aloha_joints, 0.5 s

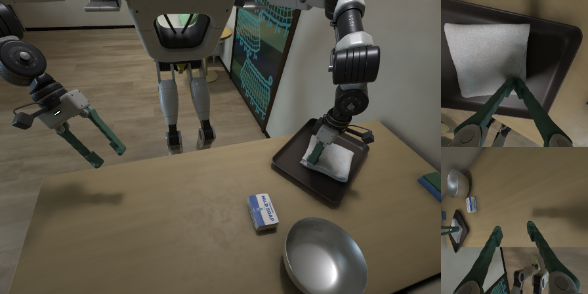R joints 126 62 -101 109 -48 2 -34, 631 -298 998, 40 44 -80, -4 -87 -50, 60. L joints 127 22 -123 59 -67 21 -18, 703 321 892, 0 0 -100, 53 -85 0, 0. Torso joints 434. Camera 1045 -147 1429, -64 24 -73, 28 96 7
[2.210, 0.378, -2.144, 1.032, -1.174, 0.371, -0.316, 0.00, 2.194, 1.089, -1.767, 1.905, -0.829, 0.028, -0.588, 0.48, 0.434]

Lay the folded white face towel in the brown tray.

[2.214, 0.364, -2.152, 0.998, -1.181, 0.390, -0.337, 0.00, 2.194, 1.089, -1.767, 1.905, -0.829, 0.029, -0.588, 0.48, 0.434]
